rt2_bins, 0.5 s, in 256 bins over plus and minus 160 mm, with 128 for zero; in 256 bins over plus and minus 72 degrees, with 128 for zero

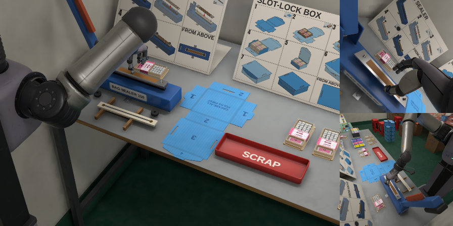R 541 -79 120, 0 1 -100, 100 3 0, 44, tips 12 11 105, 20 67 105, 6 68 105, -8 34 55. Camera -685 -938 1239, 64 39 -67, 49 -87 -3

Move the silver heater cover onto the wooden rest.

0 128 128 121 128 128 128 115 128 128 128 128 128 128 128 128 128 128 128 128
